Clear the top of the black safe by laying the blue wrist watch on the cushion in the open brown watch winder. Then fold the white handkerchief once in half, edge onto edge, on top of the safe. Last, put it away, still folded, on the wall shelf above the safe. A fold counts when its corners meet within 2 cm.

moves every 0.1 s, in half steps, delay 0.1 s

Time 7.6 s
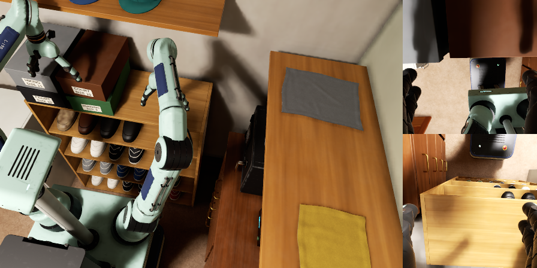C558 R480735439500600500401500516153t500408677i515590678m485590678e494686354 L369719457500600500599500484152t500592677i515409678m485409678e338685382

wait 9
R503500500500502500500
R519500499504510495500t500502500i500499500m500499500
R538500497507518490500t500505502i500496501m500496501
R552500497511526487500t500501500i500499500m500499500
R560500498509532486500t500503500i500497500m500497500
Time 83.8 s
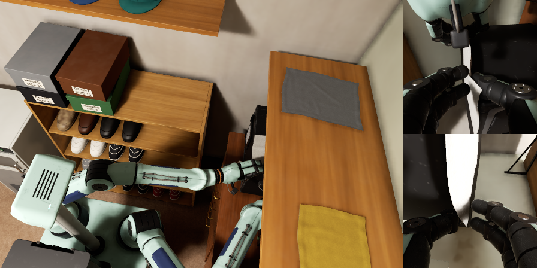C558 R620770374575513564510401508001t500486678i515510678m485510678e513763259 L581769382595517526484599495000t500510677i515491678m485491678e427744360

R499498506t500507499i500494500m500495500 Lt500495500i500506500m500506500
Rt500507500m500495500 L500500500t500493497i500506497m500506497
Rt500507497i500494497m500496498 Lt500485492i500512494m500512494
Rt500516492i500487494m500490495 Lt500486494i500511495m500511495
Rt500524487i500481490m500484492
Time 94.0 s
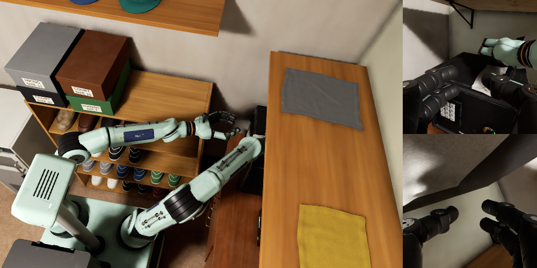C558 R620757418583532545470457585033t500472677i515527678m485527678e502717324 L547747423597513523525486404034t500529677i515473678m485473678e399723374

R470488497494498499500 L395474475498496507500t500501500i500499500m500499500e401448471
R470490500494498499500 L396476477495494511500t500500499e396456480
R469488498494500499500 L394478481495490516500t500502500i500498500m500498500
R468488501494500499500 L394482484494486519500t500501500i500499500m500499500
R468488501496502501500 L392482488492484523500t500503500i500497500m500497500
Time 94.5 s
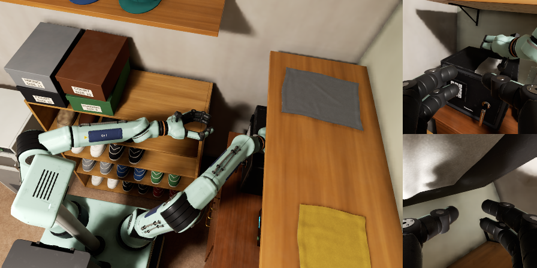C558 R613754417583534544469462587033t500472677i515527678m485527678e500717319 L522741419594521528532485406036t500530676i515472678m485472678e377714369

R467490499494504502500 L392484485491484524500t500501500i500499500m500499500e396488517
R464488502494508505500 L386482487491482524500t500504500i500496500m500496500
R457484502492512506500 L387480481491484524500t500501500i500499500m500499500
R454484504492518509500 L393482487492482526500t500504500i500496500m500496500
R453486507490520510500 L394482491490482527500t500501500i500499500m500499500
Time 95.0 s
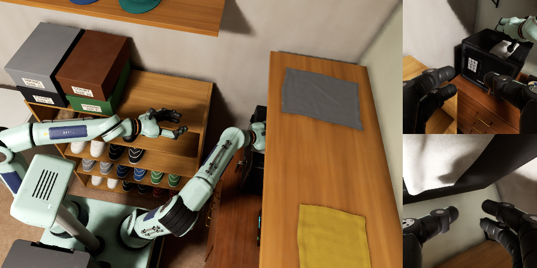C558 R603751417585539536476466591033t500472677i515527678m485527678e499717316 L493737416583541539548485414042t500533677i515469678m485468678e351710368

R450486507490522510500 L394482491489482525500t500504500i500496500m500496500
R449484505492524509500 L393480489491482524500t500501500i500499500m500499500
R452486508491524512500 L395480488491482524500t500504500i500496500m500496500
R452486508491524512500t500501500m500499500 L396480490491482524500t500501500i500500499m500499500
R452488508491524512500i500499500 L394480491491482524500t500504500i500496500m500496500
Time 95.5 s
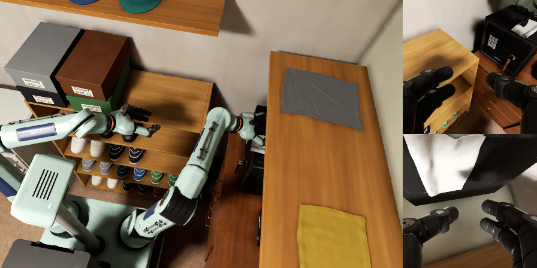C558 R589747418585550514500473596033t500472677i515527678m485527678e498716326 L461733413564561547565490425050t500537677i515465678m485464678e333711361

R452486508490524510500 L394482491491482524500t500501500i500499500m500499500
R456486508490524510500 L400482492491482524500t500504500i500496500m500496500
R460488507492522509500 L408482493492484523500t500501500i500499500m500499500
R468492506493518508500 L428486493493486518500t500503500i500496500m500497500
R474494505495514506500 L449490495495490514500
